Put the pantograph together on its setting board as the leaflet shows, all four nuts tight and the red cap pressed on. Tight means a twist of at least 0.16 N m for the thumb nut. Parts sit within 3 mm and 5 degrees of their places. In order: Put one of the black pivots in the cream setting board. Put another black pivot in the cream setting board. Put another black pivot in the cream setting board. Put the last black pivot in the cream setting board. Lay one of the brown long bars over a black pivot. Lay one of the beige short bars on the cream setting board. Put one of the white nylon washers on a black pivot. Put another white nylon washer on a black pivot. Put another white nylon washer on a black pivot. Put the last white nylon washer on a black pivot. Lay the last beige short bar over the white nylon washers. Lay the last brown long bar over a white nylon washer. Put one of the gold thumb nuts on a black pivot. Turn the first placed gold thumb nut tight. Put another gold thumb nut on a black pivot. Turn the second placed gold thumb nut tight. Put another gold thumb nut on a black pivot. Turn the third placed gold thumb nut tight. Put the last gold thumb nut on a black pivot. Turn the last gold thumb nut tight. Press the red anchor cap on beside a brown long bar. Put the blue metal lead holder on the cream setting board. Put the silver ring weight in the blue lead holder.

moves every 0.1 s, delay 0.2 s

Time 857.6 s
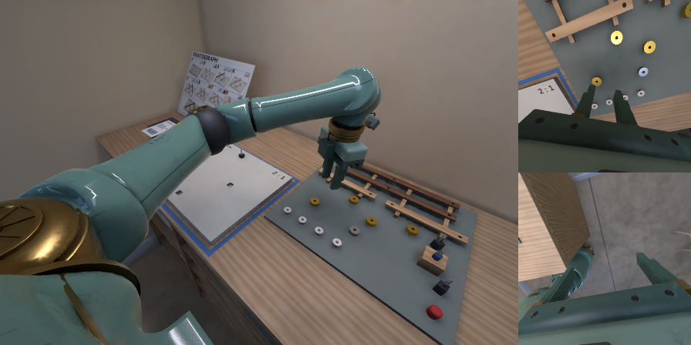C539 R636556200500600500574500432110e607529140 L547590349499600499527499404034e477550342

L540508501501503499500
L529506501
L515504501
L505501501
hold
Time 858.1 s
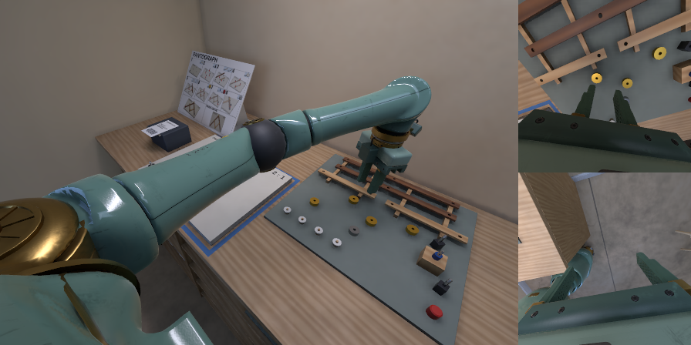C539 R636556200500600500574500432110e607529140 L570593350499600499522499402034e502550329

hold
hold
B500494500
B500484500
B500474500
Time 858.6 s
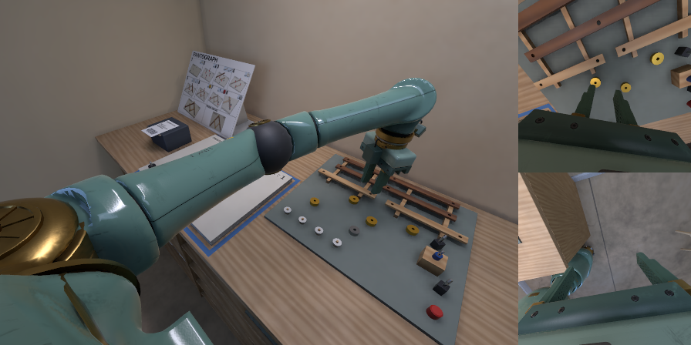C539 R636555200500600500574500432110e607529140 L571594350500600500522500402034e503550329

B499464500
B499457500
B500452500
B500450500
B499451500
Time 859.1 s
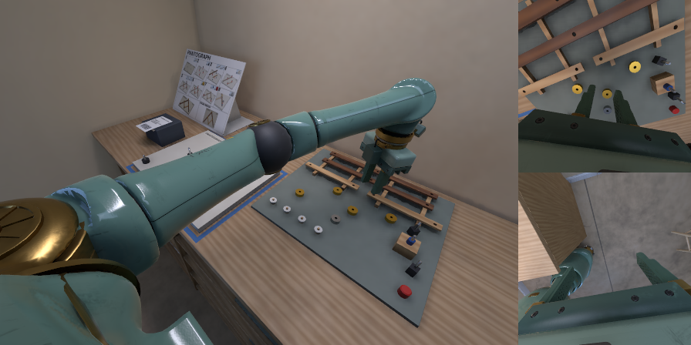C539 R636555200500600500574500432110e607529140 L571594350500600500522500402034e503550329

B499455500
B500461500
B500470500
B500480500
hold
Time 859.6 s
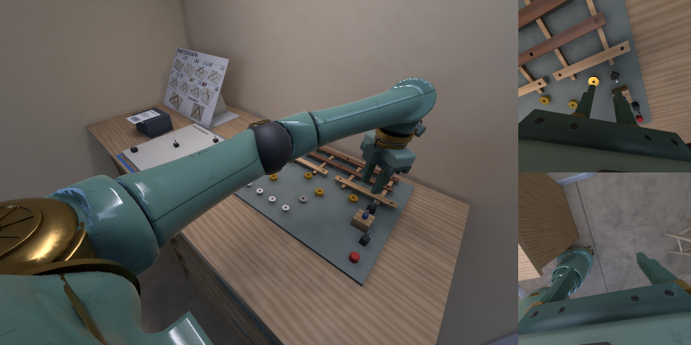C539 R636556200500600500574500432110e607529141 L571593350500600500522500402034e503550329

hold
hold
hold
hold
hold
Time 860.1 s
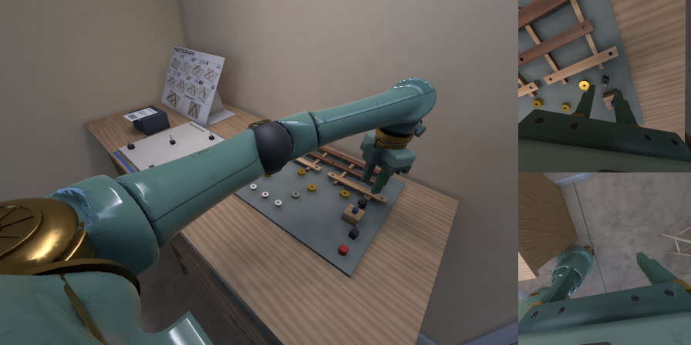C539 R636555200500600500574500432110e607529140 L571594350500600500522500402034e503550328

hold
L498512500500504500500
L497524499500507500500
L498529499500507500500
L499528500500506500500
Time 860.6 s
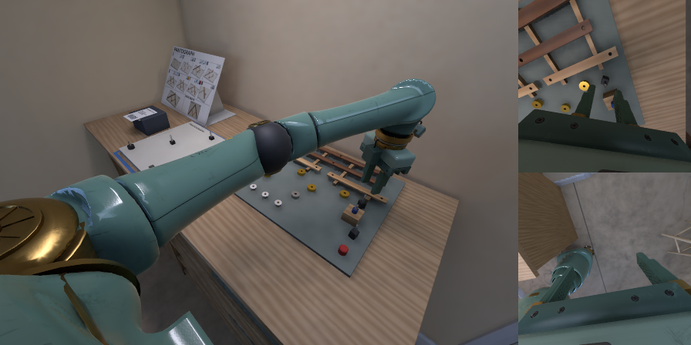C539 R636555200500600500574500432110e607529140 L571596350500600500519500402034e503551329

L500523500
L500516500
hold
L499502499
hold
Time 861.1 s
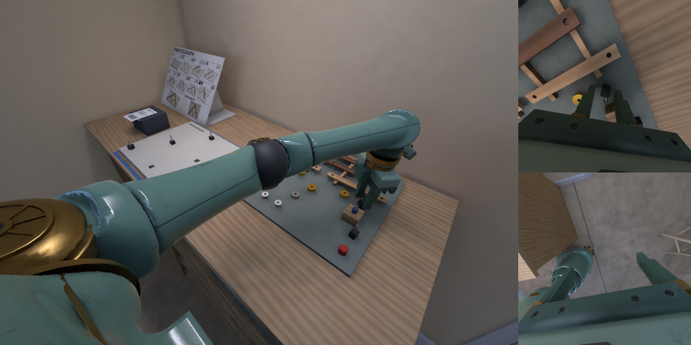C539 R636555200500600500574500432110e607529140 L570609350499600500511500401034e502558327

L499500500500500499466
hold
L500499500500500500500
hold
hold
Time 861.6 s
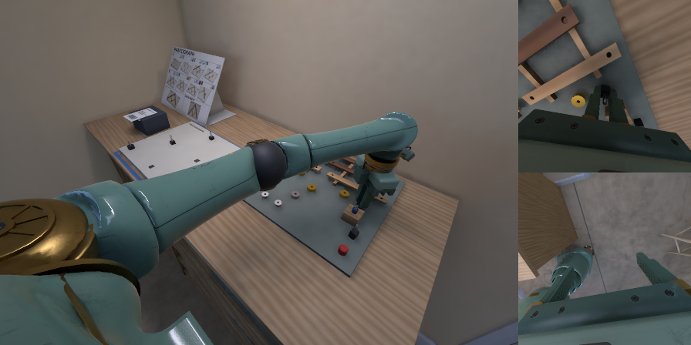C539 R636555200500600500574500432110e607529140 L570610350500600500511500401015e502559328

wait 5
L500499499
hold
hold
L500500500
L500497500
L500484500
L498469500
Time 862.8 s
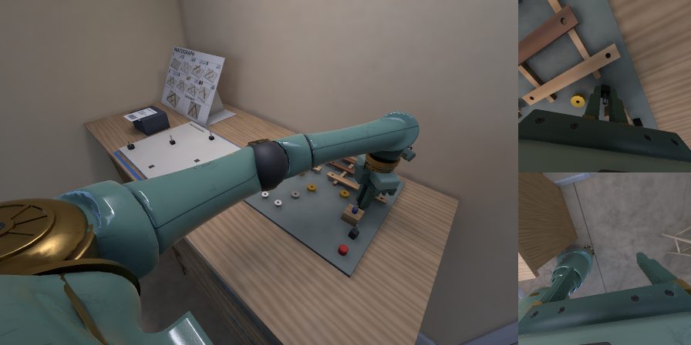C539 R636555200500600500574500432110e607529140 L571609350500600500511500401015e502559327

L490459502500499500500
L478458505500496500500
L463471510500495501500
L451486513499494501500
L446496514499493501500
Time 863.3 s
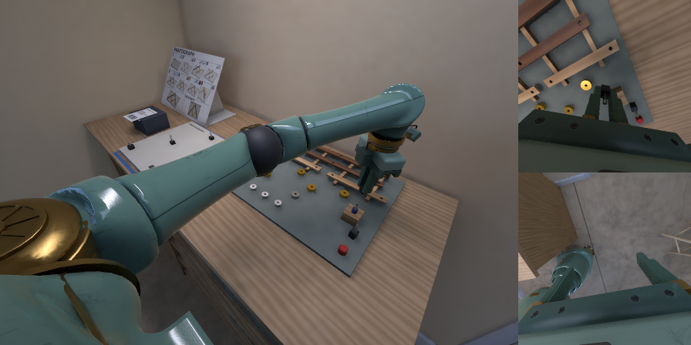C539 R636556200500600500574500432110e607529140 L567594351501600501514501401015e497553332

L444499514499493501500
L444500514499493501500
L444501515499493501500
L444501516499493501500
L445500515499493501500
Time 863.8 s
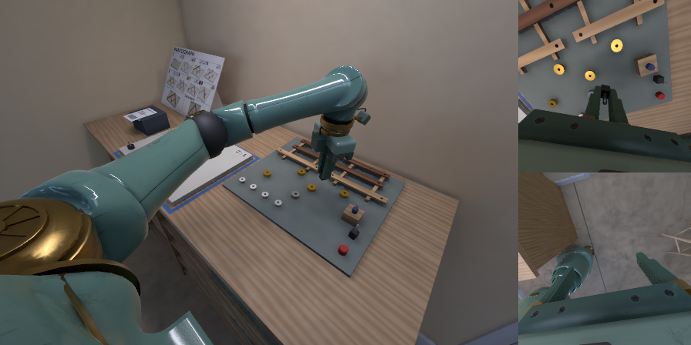C539 R636555200500600500574500432110e607529140 L539590358501600501525501403015e470552343

L445500515499493500500
L445501514499494500500
L444501515500494501500
L444500515500493501500
L445500515499493501500
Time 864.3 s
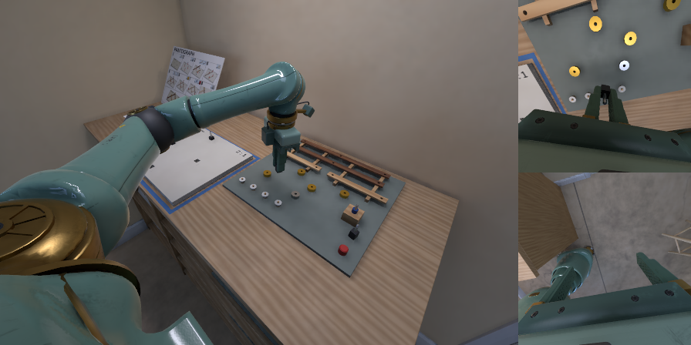C539 R636555200500600500574500432110e607529140 L510590366501600500537500407015e443551344

L445500515499493500500
L445500514500493500500
L446500513500493500500
L446500513500493501500
L445500514500493501500
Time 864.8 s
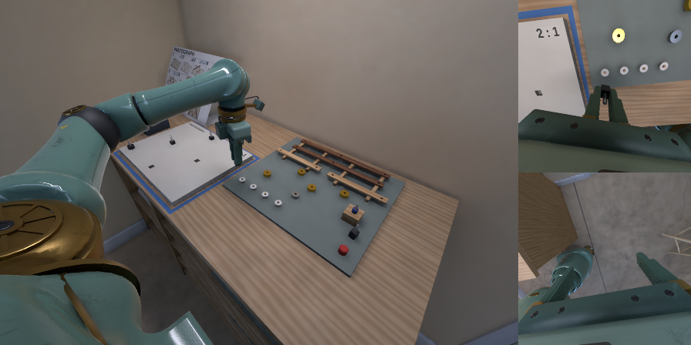C539 R636555200500600500574500432110e607529140 L481591374500600500549499413015e420547337

L445500514500494500500
L445499514501494500500
L446499514501493501500
L446499514500493501500
L446500514500493500500
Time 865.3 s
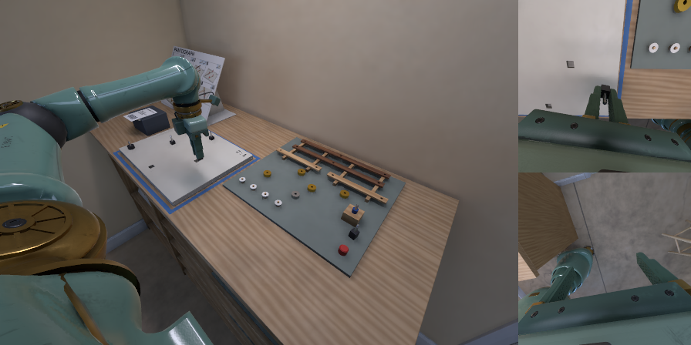C539 R636555200500600500574500432110e607529140 L452591381500600500559500419015e404541327

L446501514500493500500
L445501514500493501500
L448501514501494501500
L459505511501495500500
L471509508501496500500
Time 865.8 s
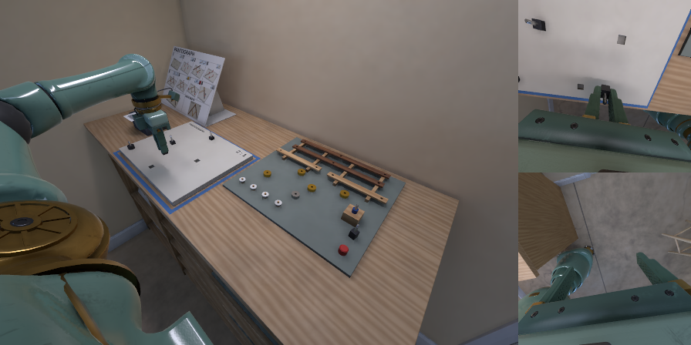C539 R636555200500600500574500432110e607529140 L423591388500600499569499427015e398537321

L485507504500497501500
L495502501
hold
hold
L499515498505500500500
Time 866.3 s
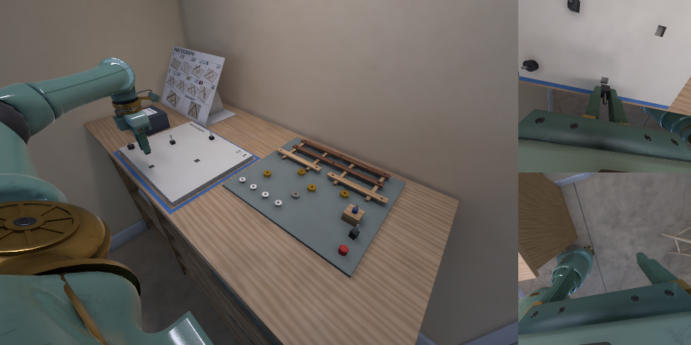C539 R636555200500600500574500432110e607529140 L409594392500600499573500432015e398537320

L498529497508500500500
L498529497508501500500
L499521499506501500500
L500511499
hold
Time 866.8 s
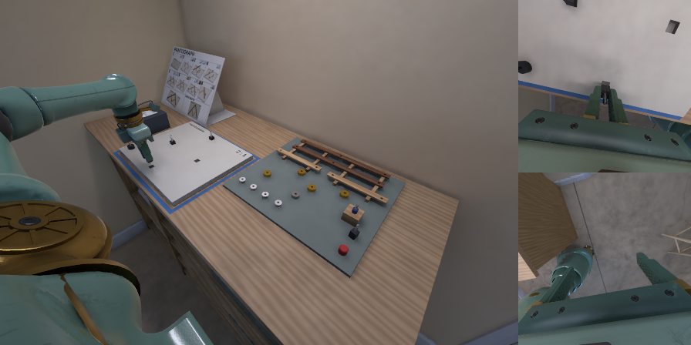C539 R636555200500600500574500432110e607529140 L409603391499600508573506432015e395535317

hold
hold
L499501500
L499503501
L500504500
L500502499
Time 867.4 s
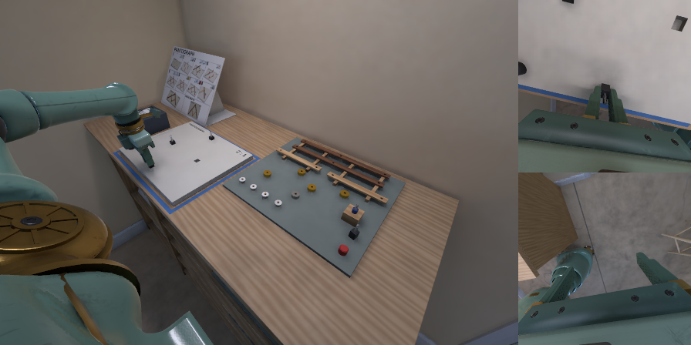C539 R636555200500600500574500432110e607529140 L409606391499599511573508432015e394535316

L500500498
L500499497
L500500498499499499500
L500501499497499499500
L500503500495500500500
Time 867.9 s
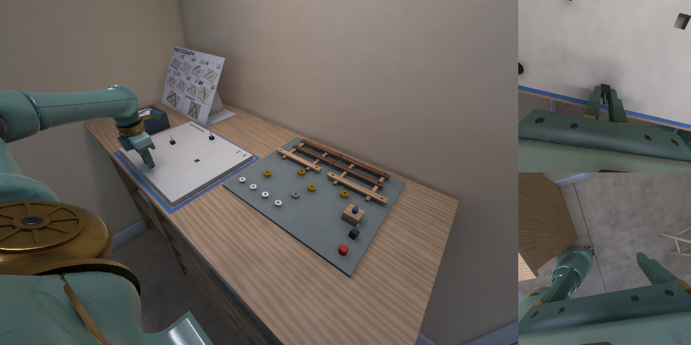C539 R636555200500600500574500432110e607529140 L409607390499599511573508432015e394535316

L500504500495500500500
L500503500495500500500
L500502500495500500500
L500502500496500500500
hold
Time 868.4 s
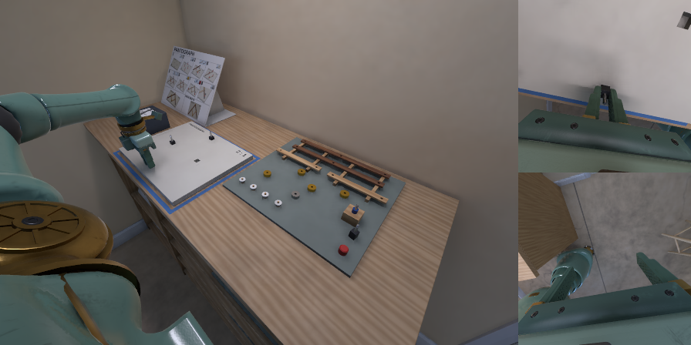C539 R636555200500600500574500432110e607529140 L409608391500600503573502432015e397537319

hold
hold
L500499500500500500517
hold
hold
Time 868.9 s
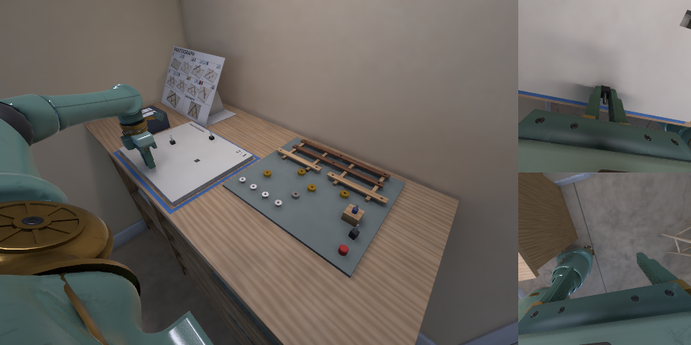C539 R636555200500600500574500432110e607529140 L409609391500600500573500432015e398539321

hold
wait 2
L500485499
L502470499
L510461495
L522463490500501500500
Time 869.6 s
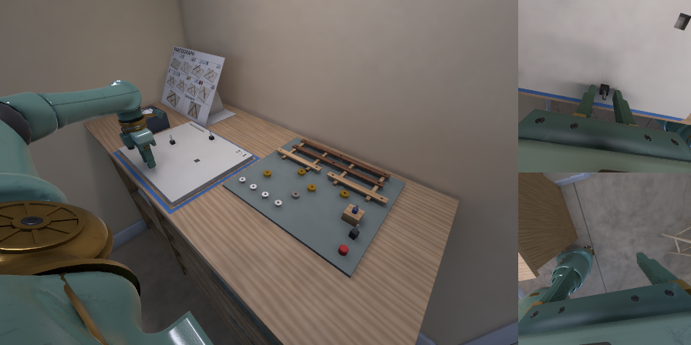C539 R636555200500600500574500432110e607529140 L409605391500600500573500432032e398538320

L535476484500502500500
L544491480500502500505
L549498477499502500500
L550500477499502500497
L550500477
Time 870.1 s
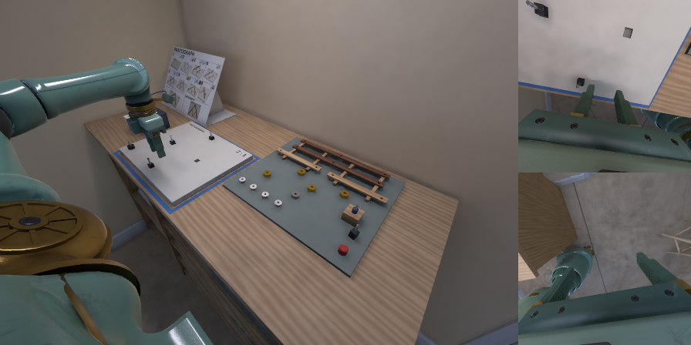C539 R636555200500600500574500432110e607529140 L425592384500600501572501430037e396534318

L550500478500502499500
L550500478
L551501477499502499500
L551501477499502499500
L550500477499502500500
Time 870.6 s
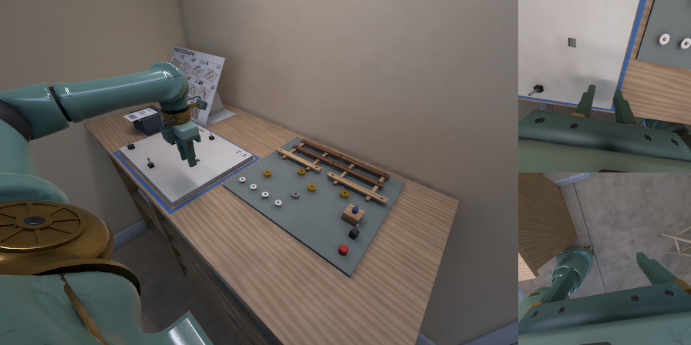C539 R636555200500600500574500432110e607529140 L452592372499600501569501428034e399537321

L549500477499502500500e524517520
L549500477500502499500
L549500478500502499500
L549501477499502500500
L549500477500502500500
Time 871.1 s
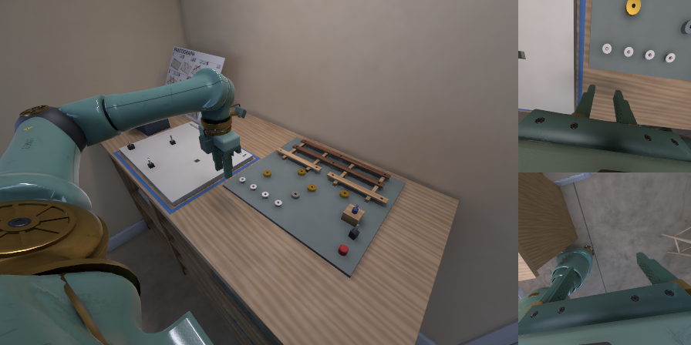C539 R636556200500600500574500432110e607529140 L479592360500600501567500426034e411546332

L550499477500502500500
L550499477500502500500
L549499477500502499500
L549499477500502499500
L549499477500502499500
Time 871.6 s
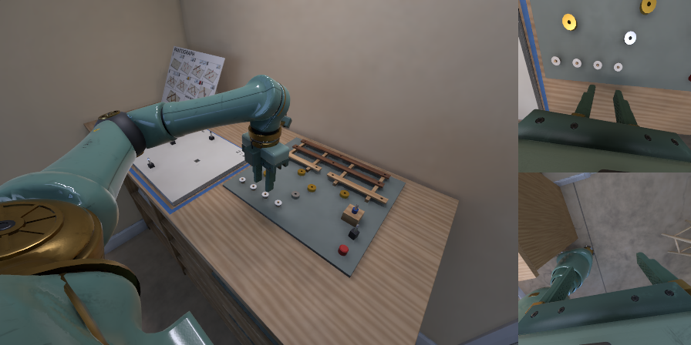C539 R636556200500600500574500432110e607529140 L505592349499600500564501423034e433552342

L549500477500502500500
L549500478500502500500
L549500478500502499500e550503496
L548500478500502499500e549504492
L548500478500502499500e548502489
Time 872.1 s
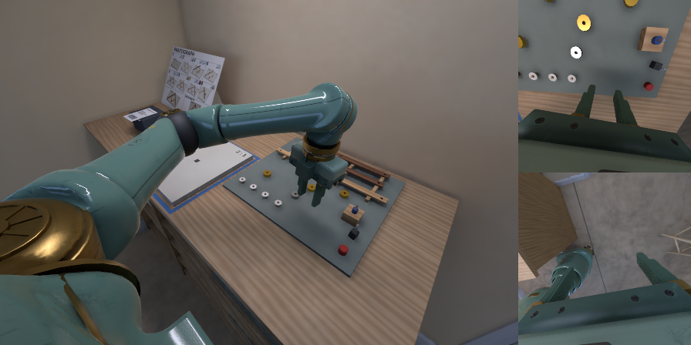C539 R636556200500600500574500432110e607529140 L532592337499600500561501421034e460552345

L546500479500502499500e546501487
L538504483e536503487
L528507488500501499500e526506488
L514505494
L504502498
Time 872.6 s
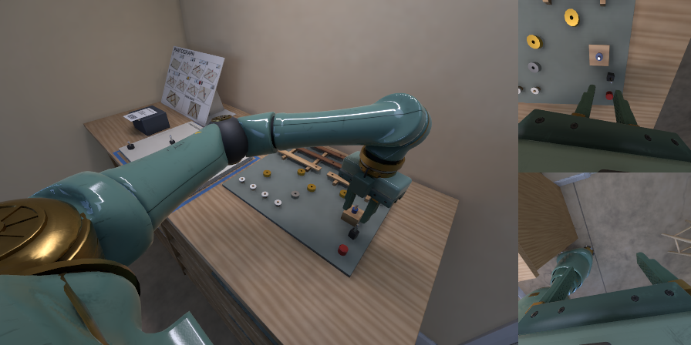C539 R636555200500600500574500432110e607529140 L555593326499600500559501419034e484553339

hold
hold
hold
hold
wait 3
L498511501
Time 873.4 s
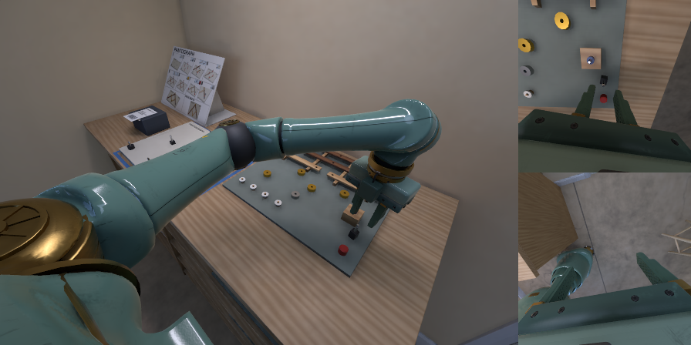C539 R636555200500600500574500432110e607529140 L558594326500600500559500419034e488554337

L498522502
L498528501
L499527500
L500522500
L500514500
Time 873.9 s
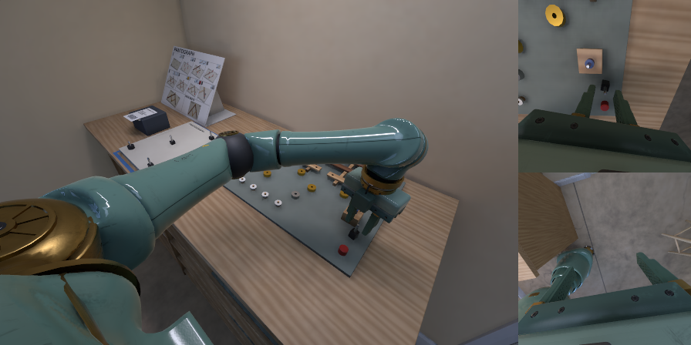C539 R636555200500600500574500432110e607529140 L557604326499600500559500419034e487560336

L500507500
hold
hold
L499499499500499500466
hold
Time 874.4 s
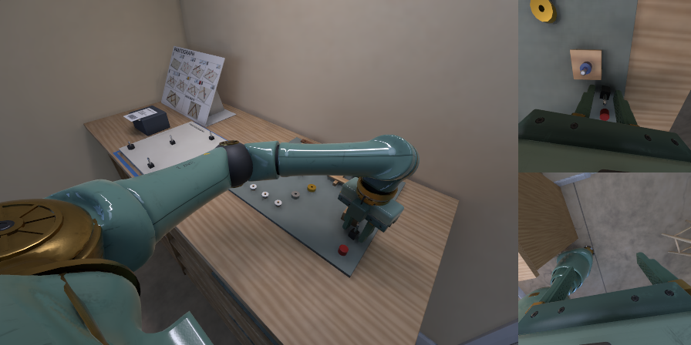C539 R636555200500600500574500432110e607529140 L557609326500600500559500419034e487564335

hold
hold
L500499500
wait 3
L500483500e501493502
L498467501
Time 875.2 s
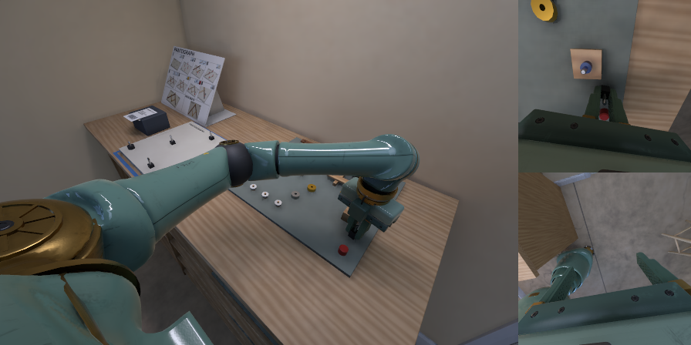C539 R636555200500600500574500432110e607529140 L557609326499600500559500420015e486564335

L489458506
L479458513500499500500
L467471522
L457487528499498500500e458494514
L452497532499497501500e453502511
